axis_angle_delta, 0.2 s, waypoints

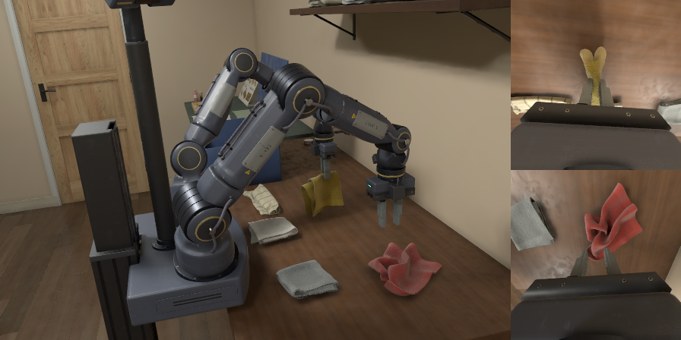R 540 -160 168, -1 0 -100, 100 1 -1, 30. L 523 261 154, 0 -5 -100, 1 -100 5, 12. Base. Camera 20 -1136 711, 17 93 -33, 97 -21 -8

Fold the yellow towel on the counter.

right position: 0.0 0.0 0.0; rotation: -0.80 -0.58 0.15 0.1
left position: 0.1 0.8 -0.6; rotation: -1.00 -0.06 -0.02 3.5; gripper: 0.7
base: 0.0 0.0 0.0
